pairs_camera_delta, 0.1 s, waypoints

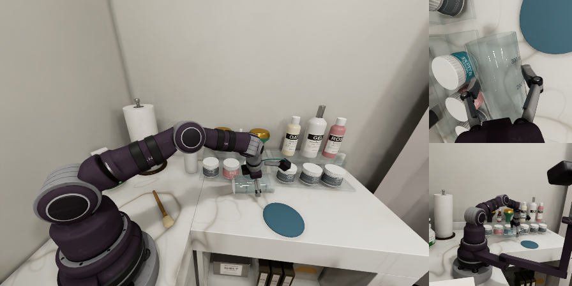R 139 140 526, 21 68 70, 7 70 -71, 66. Camera 418, 0 -90 -44

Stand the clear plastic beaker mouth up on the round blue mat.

position x=-4 y=-44 z=-37 rotation rx=+0.0 ry=+0.1 rz=+0.2 grip=-10
